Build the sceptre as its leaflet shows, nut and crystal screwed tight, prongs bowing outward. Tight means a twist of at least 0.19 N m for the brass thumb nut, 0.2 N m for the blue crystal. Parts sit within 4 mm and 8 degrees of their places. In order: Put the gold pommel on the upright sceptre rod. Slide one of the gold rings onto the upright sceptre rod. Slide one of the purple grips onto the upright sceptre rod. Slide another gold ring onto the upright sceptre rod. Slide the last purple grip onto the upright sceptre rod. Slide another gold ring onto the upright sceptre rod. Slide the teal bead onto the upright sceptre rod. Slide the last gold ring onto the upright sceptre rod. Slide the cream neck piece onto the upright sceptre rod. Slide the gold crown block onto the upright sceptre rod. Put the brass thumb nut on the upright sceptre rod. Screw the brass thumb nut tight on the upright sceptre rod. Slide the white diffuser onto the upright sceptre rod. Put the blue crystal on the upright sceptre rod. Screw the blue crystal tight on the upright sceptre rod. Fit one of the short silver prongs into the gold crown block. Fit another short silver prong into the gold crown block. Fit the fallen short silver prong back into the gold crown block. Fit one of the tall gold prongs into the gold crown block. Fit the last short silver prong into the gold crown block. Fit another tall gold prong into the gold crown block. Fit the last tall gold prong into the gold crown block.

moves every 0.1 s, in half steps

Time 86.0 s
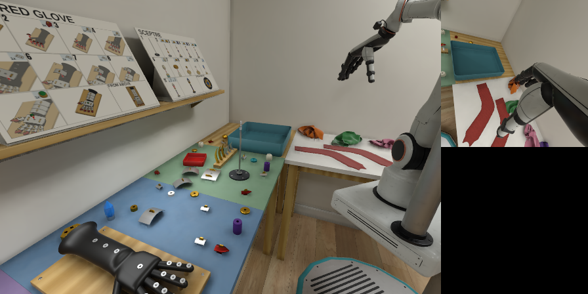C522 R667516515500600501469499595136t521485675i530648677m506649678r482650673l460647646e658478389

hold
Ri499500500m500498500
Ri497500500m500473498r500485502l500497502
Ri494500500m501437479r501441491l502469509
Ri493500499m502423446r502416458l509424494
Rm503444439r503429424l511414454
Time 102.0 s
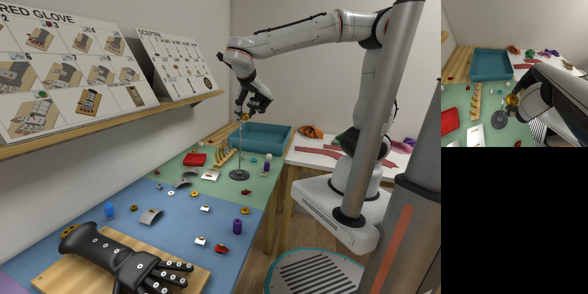C522 R528549462479592532583500555020t522536677i521592678m509564589r486561579l469559572e618477418

Rt502511498i502491498
Rt502509499i501493499
hold
Rt501509498
Rt500508498
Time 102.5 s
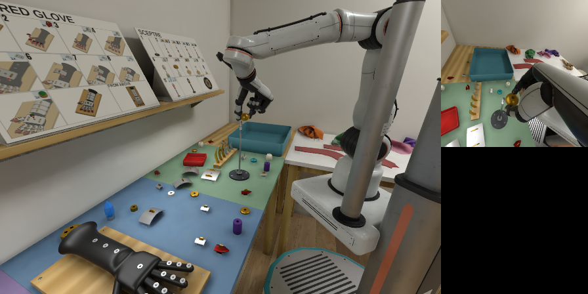C522 R528549462479593531583500556021t523537677i521594679m509564589r486561579l469559572e618477418

R501500502
hold
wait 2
R502498503
R500498507
R499500508
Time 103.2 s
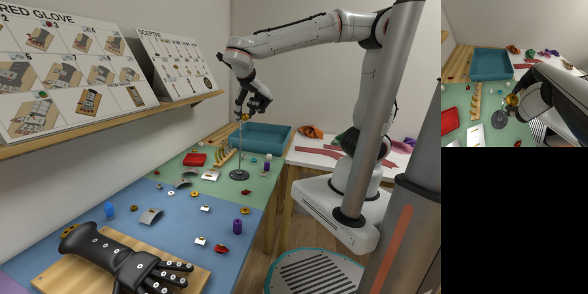C522 R528549463479593531583500556021t522536677i521594679m509564589r486561579l469559572e618477419

R497502510
R498500511
R500500510
R499500508
R499500508
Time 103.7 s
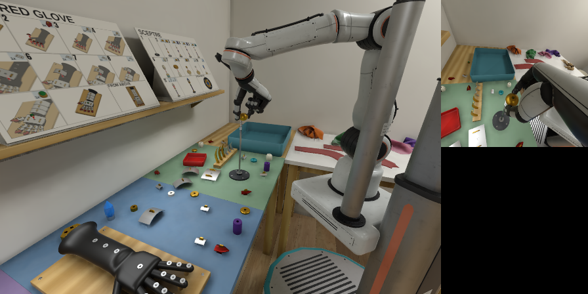C522 R527550465479593531583500555021t522536677i521594679m509564589r486561579l469559572e617477419

R497500510
R499500508
R499502508
R500500510
R498500511
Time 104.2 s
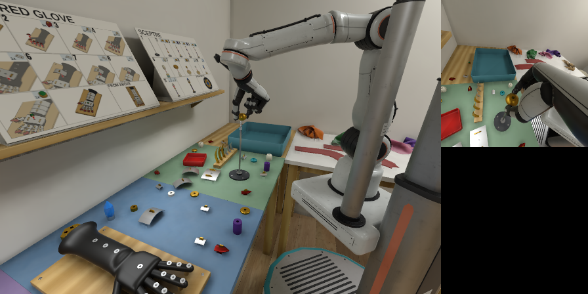C522 R526550468479593531583500555021t522536677i521594679m509564589r486561579l469559572e616478419

R499500508
R499504506
R501506502
R503508500
R503508500
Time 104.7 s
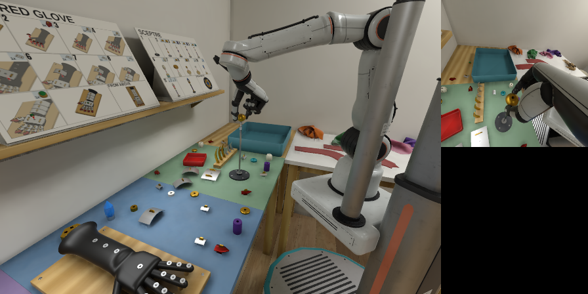C522 R525552469479593531583500555021t522536677i521594679m509564589r486561579l469559572e615478419

R503508500
R503510500
R501510502
R501508502
R503508500
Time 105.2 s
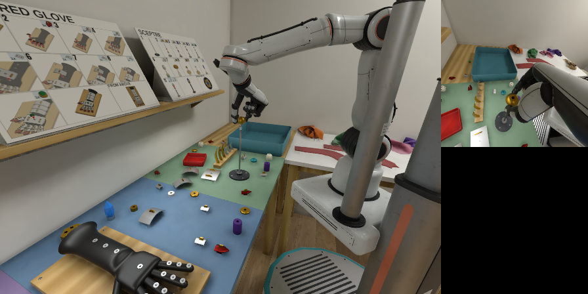C522 R525555469479593531583500555021t522536677i521594678m509564589r486561579l469559572e614478419

R503510500
R503510500
R503508500
R503508500
R501510502
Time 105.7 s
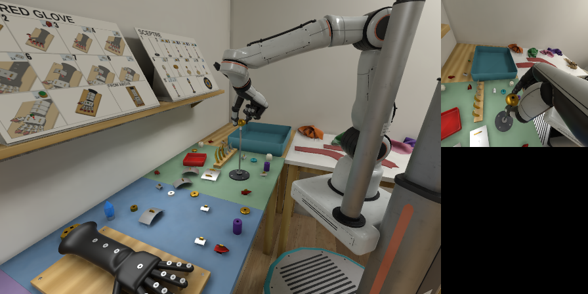C522 R525557469479593531583500555021t522536677i521594678m509564589r486561579l469559572e614478419

R501510502
R503508500
R503508500
R501510502
R501510502
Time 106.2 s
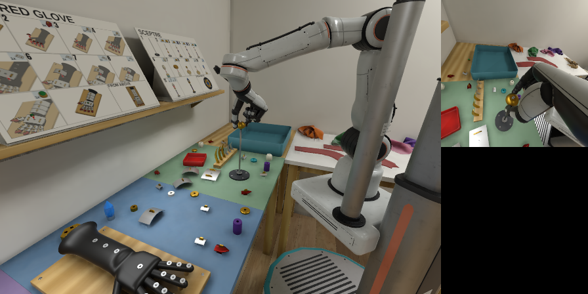C522 R525560469479593532583500555021t522536677i521594678m509564589r486561579l469559572e613478419

R503508500
R503508500
R503510500
hold
R501498502t501509498i502490497
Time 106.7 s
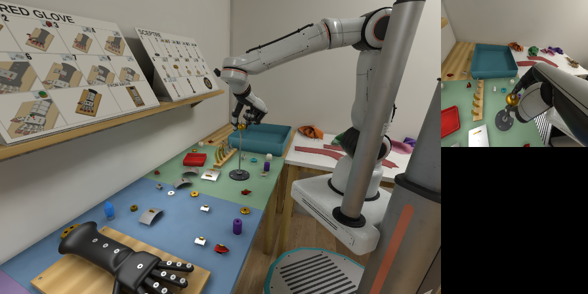C522 R525563469479593531583500555020t522537676i521593678m509564589r486561579l469559572e613478419

Rt501510498i502490497
Rt501510498i501490497
R503498500
hold
hold
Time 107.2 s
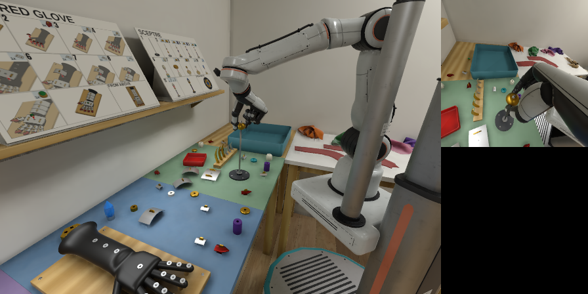C522 R525562469479593531583500555019t522537676i521592678m509564589r486561579l469559572e613478419

Rt500508499i501492499
R502500499
Ri501491498
R500500497
R500500497
hold
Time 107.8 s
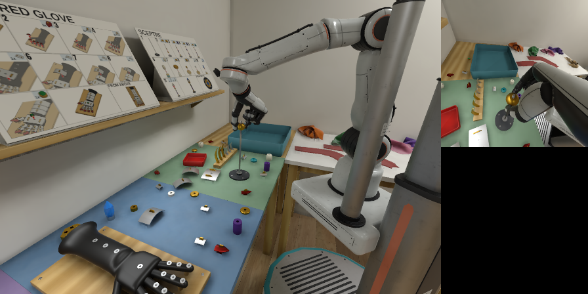C522 R525562468479593532583500555020t522537677i521593678m509564589r486561579l469559572e612478419

R502502499
R502504499
R501506502t501509498i502490498
R501508502t501511498i502488497
R501508502t501512497i502487496
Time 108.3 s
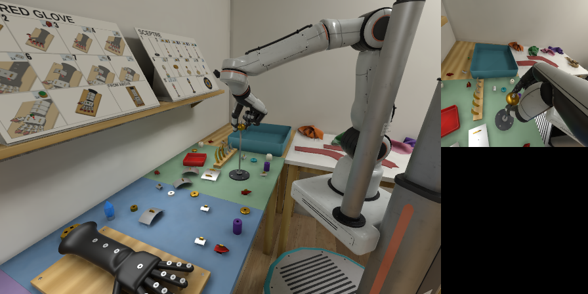C522 R525564468479593531583500555018t522539677i522592678m509564589r486561579l469559572e612478419

R503502500t500506499i501492498
Rt500505499i501494499
Ri500498500
Rt500502500
R503504500t500503500i500497500
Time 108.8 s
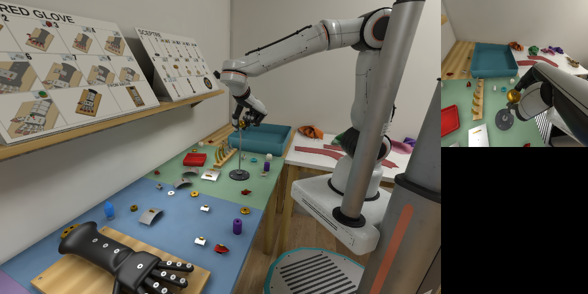C522 R525564468479593531583500555009t522544676i523585676m509564589r486561579l469559572e612478419

R503522500i500496500
R503542500t500503499
R503558500t500505499i500495499
R503564500t500506499i501494499
R502566499t500507498i501493498
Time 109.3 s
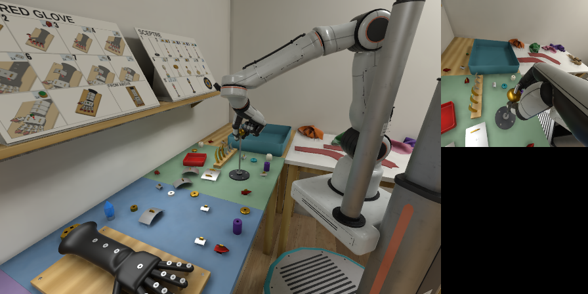C522 R525577469480593532583499555003t522548675i523582677m509564589r486561579l469559572e608479420

R502566499t500508498i501492498
R503564500t500509497i501491497
R503564500t501509498i502490497
R503564500t501510497i502490496
R504568499t501511497i502489496
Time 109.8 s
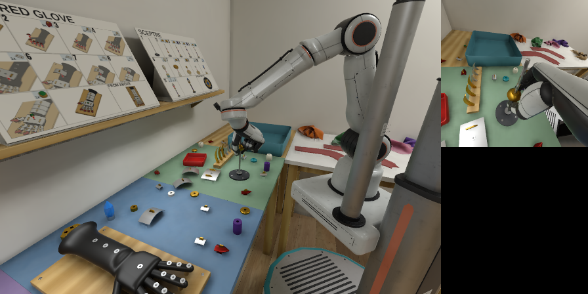C522 R525593469480592532583499555001t522550675i523580676m509564589r486561579l469559572e599482420

R503566500i501490497
R502566499t501506498i501493498
R502560499t501508498i501492498
R503550500i501491497
R503536500t500506499i501493498
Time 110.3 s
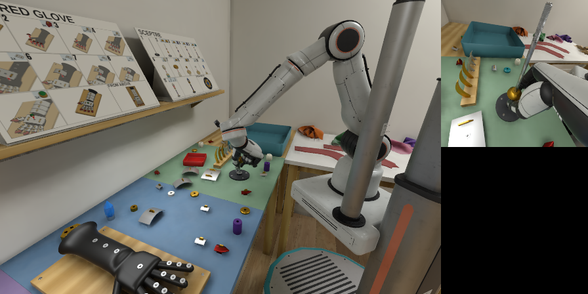C522 R525612469479592532583499555000t523553674i524578676m509564589r486561579l469559572e589485421

R503526500t500504499i501494498
R503514500t500506499i501493498
Rt501509497i501491497
Ri501490497
Rt501511497i502489497
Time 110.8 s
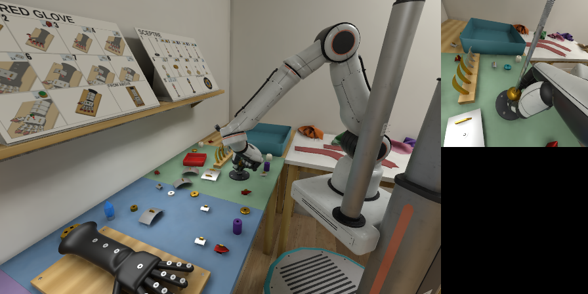C522 R525615469479593532583500555000t523553674i523578676m509564589r486561579l469559572e587486421

Rt501510497i502490497
Rt500501501i500503502m500500501
Rt499478505i497526505m500500503r500500502l500500501
Rt498455505i497557503m500498510r500498506l501499502
Rt499439500i497562498m500500510r500497510l501497507
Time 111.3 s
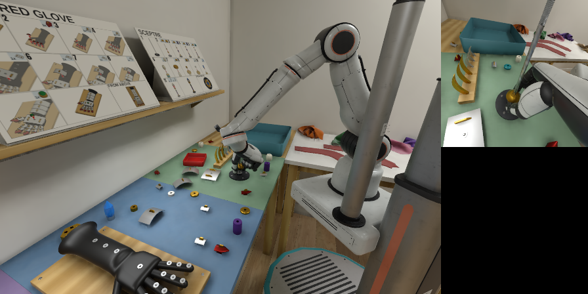C522 R525615468479593532583500555030t522532680i521605682m509563593r486560582l469559573e587487421

Rt500453496i500541495m500499506r500498506
Ri501518495m499500508l500499505
R502498499t500491497i501506498r500500503l500500502
Rl501500502
Rl501500502
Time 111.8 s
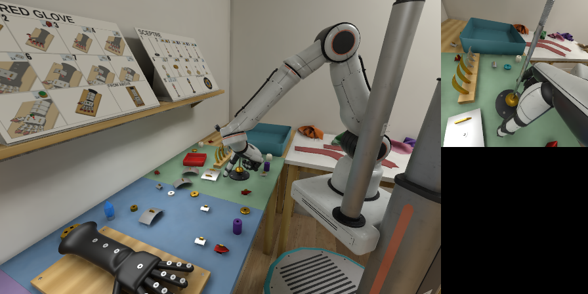C522 R525615468479593532583500555099t522485675i521649676m508562605r486558590l469556580e587486421

Rt500499500r500500503l501500502
Rt500504502i500494502r500499503l501499504
R509494486t500513502i500486502
R520490463t500516502i500482502l500500502
R521482437500498500500t500511500i500487500
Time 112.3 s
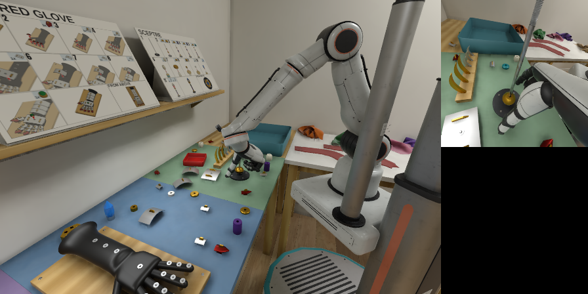C522 R526615466479593531583500555087t521491677i521638678m508562605r486557594l470555584e589485420

R511474417502494499500i500489500
R493472410502492496500i500489500
R473476410500490497500t500502498i500488500
R470488410500492497500t500508500i500489499
R482500406t500512500i500488491
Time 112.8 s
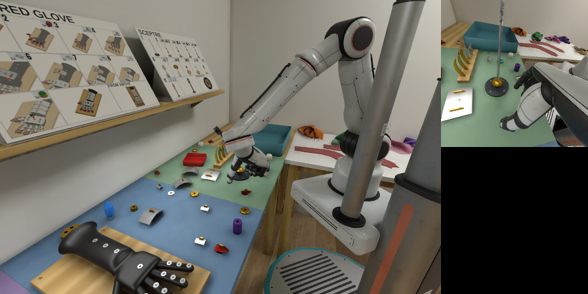C522 R524608441479592532579497561064t522503677i521616678m508562605r486557594l470556585e591485411

R494512402497500500500t500512500i501488484
R504520405497504502500t500511500i502489481
R507524405497506502500t500510498i501497491
R508526404496506501500t500510492i501497494
R509526411494506502500t500511484
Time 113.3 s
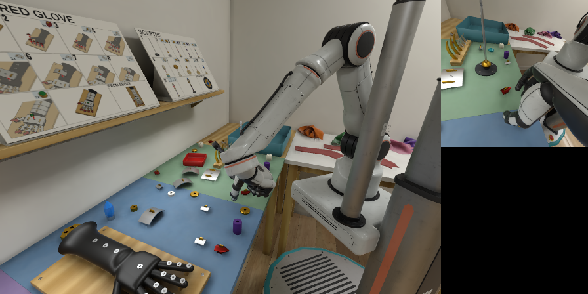C522 R524614414480592533582497558039t522522674i523602659m508562605r486557594l470556585e585490400

R510524423494506502500t501511480
R507518440496504501500t500504490
R505514456496504501500t501503493
R504508475t499499503i500498499r500500499
Rt500498502i500501500r499500500
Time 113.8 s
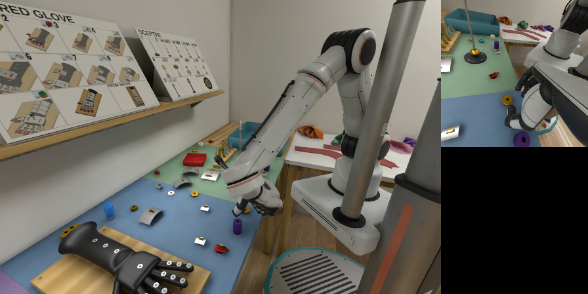C522 R526618399480593532584499554028t523532657i524600656m508562605r486557594l470556585e582493394

Rt500500501i500499500
Rt502502496i500501501
Rt501503496
R500502503r501500500
R499504506
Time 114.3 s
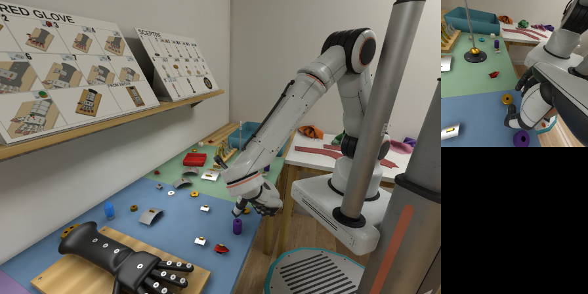C522 R526619399480593531584500554027t523533655i524600657m508562605r486557594l469556585e582493394

R496506508
R496506508
R496506508
R499504508
R499504508
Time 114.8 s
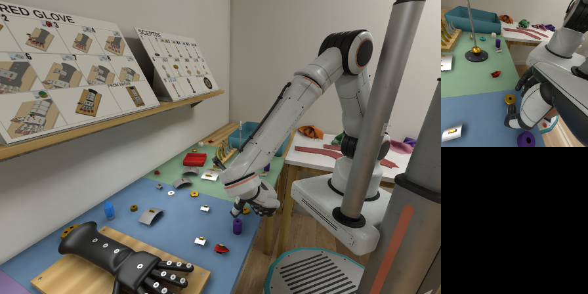C522 R525620401480593531584500554027t523533655i524600657m508562605r486557594l470556585e581494394

R498506507
R498506507
R498506507
R498506507
R498508507
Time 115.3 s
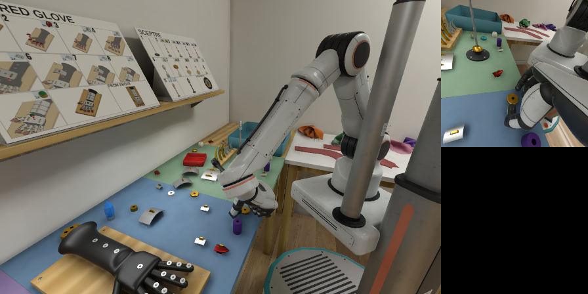C522 R524623403480593531584500554027t523533655i524600657m508562605r486557594l470556585e579495394

R499508506
R499508506
R499506506
R498508504
R500508503
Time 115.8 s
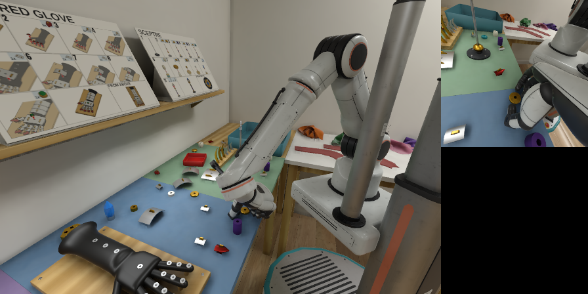C522 R523625404480593531584500554026t523534654i524600656m508562605r486557594l470556585e578496394

R501498502
hold
hold
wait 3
Rt500504500i500497500
Rt501507500i501495500
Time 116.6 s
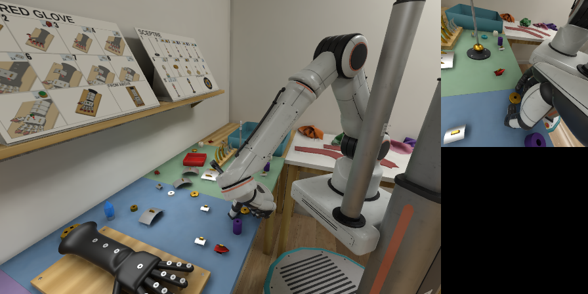C522 R523625404480593531584500554024t523535655i524599657m508562605r486557594l470556585e578496394

Ri501495500
Ri500495500
Ri500495500
Rt500501500i500495500
Rt500502500i501494500
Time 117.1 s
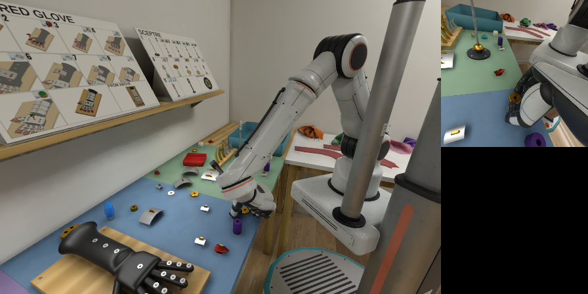C522 R523625404480593531584500554016t524540655i524592657m508562605r486557594l470556585e578496394

Rt500499499i500498499
Rt500502499i500496498m500500498r500501498l501500498
Ri500497498m500500496r500500496l501500496
Rt500504499i500496499m501500495r500500496
Rm500500496r499500496l500501497
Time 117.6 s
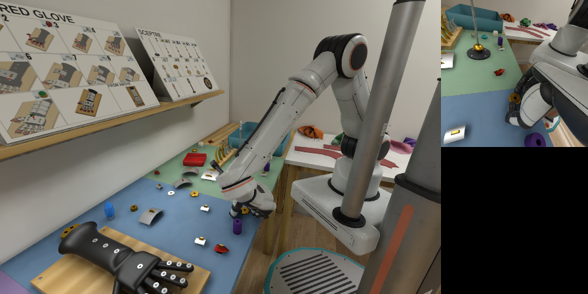C522 R523624404480593531584500554015t524540655i525590656m509562601r486557590l470556581e578496394

Rt501505499i501496499m500500497r499501497l500501497
Ri501495498m500500497r500501497
Rt501506498m500500497r500501497l500501497
Rt501507498i501494498m500500496r500501497
Ri501493498r500501497l500501498
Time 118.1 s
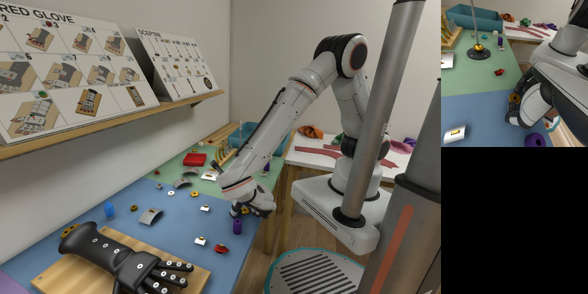C522 R523624404480593531584500554015t525540655i525590657m509562595r486558585l469558577e578496394

Rt500508497m500501497r500501497l501501498
Rm500501496r500501497l501501497
Ri501493497r499501497l500501497
Rt501509497i501492497m500501497r499501497
R502498503t501510496i501491496r499502498
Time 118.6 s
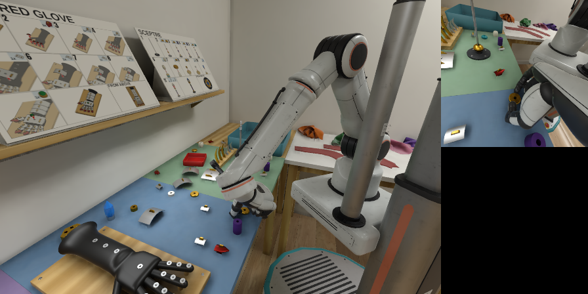C522 R523624404480593531584500554015t524540655i525590657m509564590r486559581l469559573e578496394

R504478512m500501498l500500499
R502452523t500507497i501494497r500502499
R504430542t500508497i501493497
R505422556t501509497i502492497
R503418565t501510496i502491496
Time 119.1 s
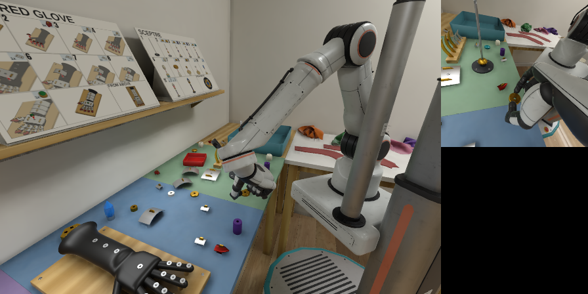C522 R524609414480593530584501555015t524540655i525590657m509564589r486561580l468559572e586489401

R503416568503500500500
R503418568
R503418568
R503418568
R503418568
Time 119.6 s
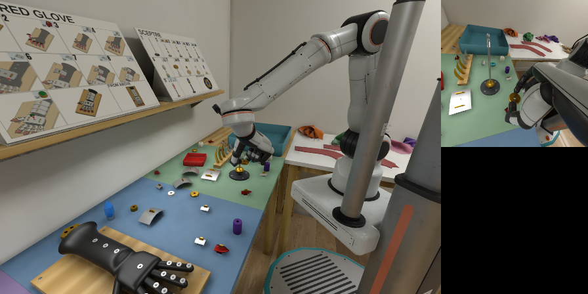C522 R524586432479593530583501555015t524540655i525590657m509564589r486561580l468559572e600481411

R503418568
R504416569
R503420568
R500422570
R499428576
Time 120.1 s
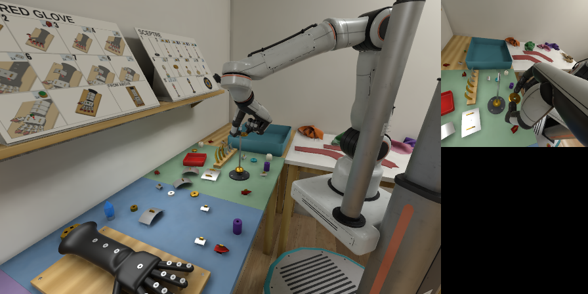C522 R525566448479593530583501555015t524540655i525590657m509564589r486561580l468559572e611478417

R500432580
R498444581
R497460577
R497488557503500500500
R499508536
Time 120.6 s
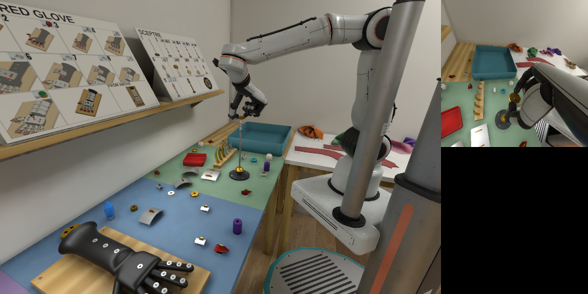C522 R524555469479593530583501555015t524540655i525590657m509564589r486561580l468559572e614478419

R500512517
hold
Rt501509497i500492497
Rt501506498i500495498r500500499
Rt501505498i500496499
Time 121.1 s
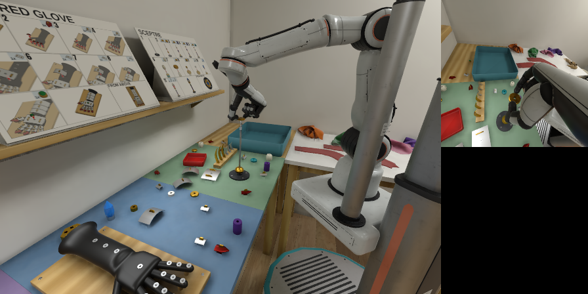C522 R524556470479593531583500555015t525540655i525590657m509564589r486561579l468559572e613478420

R504502499m500499501r499500500
R507504500r500500501
R506506501l501500501
R503508500
R503510500
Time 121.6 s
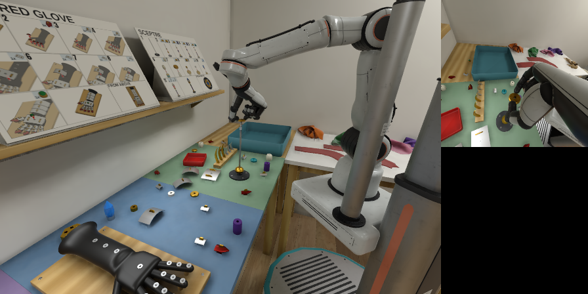C522 R525558470479593531583500555015t525541654i524590657m509563590r486561580l469559573e613478420

R503510500
R503508500
R501508502t500506498i501495497
R501510502i501494497r500500499
R503510500t500507498i501493497l500500499
